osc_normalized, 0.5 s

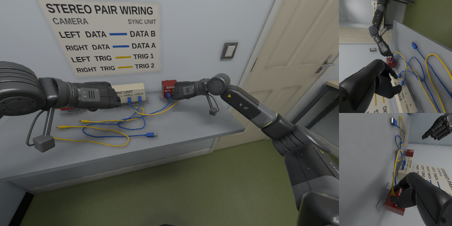R 623 -193 57, 80 3 -60, -4 100 0, 1, tips 15 36 125, 16 59 126, 7 45 62, -10 43 55, -22 42 50. L 502 88 132, 71 0 -71, 0 100 1, 10, tips 15 -29 125, 15 -64 125, 6 -44 74, -10 -40 66, -21 -40 60. Base. Camera 129 -22 396, 73 -20 -65, -24 -97 2

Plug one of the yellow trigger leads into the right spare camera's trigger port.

[0.034, -0.001, 0.008, 0.000, 0.001, 0.028, 0.99, 0.000, 0.000, 0.000, 0.000, 0.000, 0.000, 0.000, 0.000, 0.000, 0.000, 0.000, 0.000, 0.000, 0.000, 0.000, 0.000, 0.000, 0.000, 0.000, 0.000, 0.000, 0.80, 0.000, 0.000, 0.000, 0.000, 0.000, 0.000, 0.000, 0.000, 0.000, 0.000, 0.000, 0.000, 0.000, 0.000, 0.000, 0.000, 0.000, 0.000]
